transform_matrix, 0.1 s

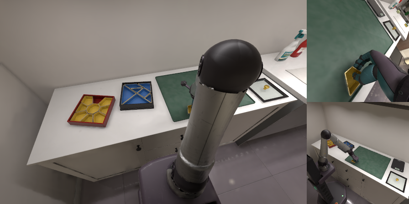R 409 -231 26, -6 13 -99, 41 -90 -14, 14, tips 15 32 124, 24 62 125, 6 61 125, -10 40 66, -22 39 60. Base. Camera 16 135 651, 62 -15 -77, -23 -97 0
matrix: 0.909 0.412 -0.059 0.409 0.416 -0.900 0.132 -0.231 0.002 -0.145 -0.989 0.026; gripper: 0.014; thumb: 0.015 0.032 0.124; index: 0.024 0.062 0.125; middle: 0.006 0.061 0.125; ring: -0.010 0.040 0.066; little: -0.022 0.039 0.060
base: 0.000 0.000 0.000

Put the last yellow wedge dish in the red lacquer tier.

gripper: 0.006; thumb: 0.015 0.036 0.124; index: 0.024 0.057 0.125; middle: 0.006 0.057 0.125; little: -0.021 0.039 0.060
